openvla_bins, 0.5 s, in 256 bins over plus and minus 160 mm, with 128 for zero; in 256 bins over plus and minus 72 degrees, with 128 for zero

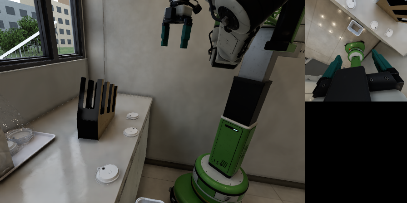R 81 -223 576, -9 93 37, -61 -34 71, 94. Camera 512, 9 -93 -37

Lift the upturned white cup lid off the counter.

113 144 157 127 134 129 255
